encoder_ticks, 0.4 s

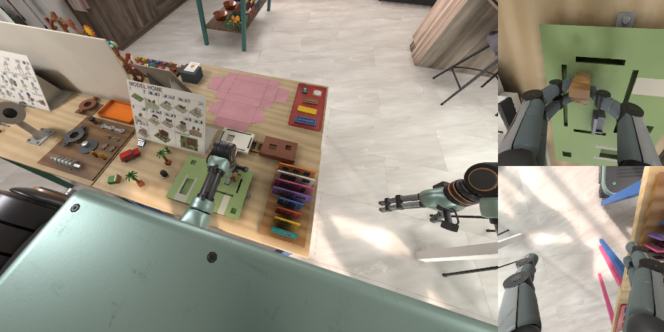R joints 5 50 112 54 -108 -72, 416 -415 216, 0 0 -100, 0 100 0, 126, tips 0 -75 146, 12 74 147, -12 74 147. L joints 3 -5 95 -5 -92 0, 456 207 33, 10 0 -100, -100 0 -10, 16, tips 0 18 144, 12 -16 146, -12 -16 146. Torso joints 822. Base. Camera 117 19 769, 49 15 -86, 30 -96 0
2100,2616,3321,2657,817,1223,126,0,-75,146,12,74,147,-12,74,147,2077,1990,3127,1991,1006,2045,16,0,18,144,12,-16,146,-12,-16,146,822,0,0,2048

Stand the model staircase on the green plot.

2099,2617,3321,2657,817,1223,126,0,-75,146,12,74,147,-12,74,147,2077,1989,3109,1991,1024,2047,1,0,-2,135,12,-1,140,-12,-1,140,822,0,0,2048
